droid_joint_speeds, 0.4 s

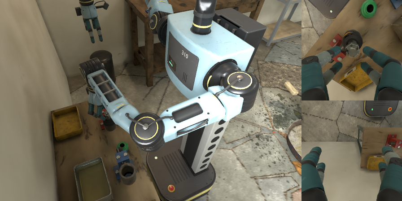R joints 19 120 -7 114 -58 90 107, 352 -408 334, 0 0 -100, 0 100 0, 112, tips 19 -66 131, 19 66 131, -19 66 131, -19 -66 131. L joints 75 2 -78 84 -107 99 123, 424 -73 153, 0 0 -100, 71 70 0, 40, tips 18 28 131, 19 -28 131, -19 -28 131, -19 27 131. Torso joints 732. Base. Camera 457 494 778, -28 -63 -72, -91 41 0

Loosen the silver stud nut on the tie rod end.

[0.00, 0.00, 0.00, 0.00, 0.00, 0.00, 0.00, 0.00, 0.000, 0.000, 0.000, 0.000, 0.000, 0.000, 0.000, 0.000, 0.000, 0.000, 0.000, 0.000, 0.08, 0.01, -0.12, 0.09, 0.10, -0.07, -1.46, 0.64, 0.000, 0.000, 0.000, 0.000, 0.000, 0.000, 0.000, 0.000, 0.000, 0.000, 0.000, 0.000, 0.000, 0.000, 0.000, 0.000]
